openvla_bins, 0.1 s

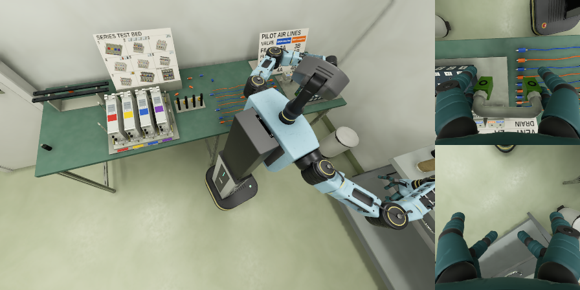R 867 240 860, -18 39 90, 34 -83 43, 112, tips 19 -74 128, 19 73 128, -19 25 130, -19 -25 130. L 592 -347 1104, -10 42 90, -96 19 -20, 95, tips 19 56 131, 19 -56 131, -19 -61 130, -19 61 130. Base. Camera 966, 9 -42 -90

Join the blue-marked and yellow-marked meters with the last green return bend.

128 128 128 128 128 128 255 128 128 128 128 128 128 128 128 128 128 128 128 129 129 127 128 128 128 219 128 128 128 128 128 128 128 128 128 128 127 128 128 128 128
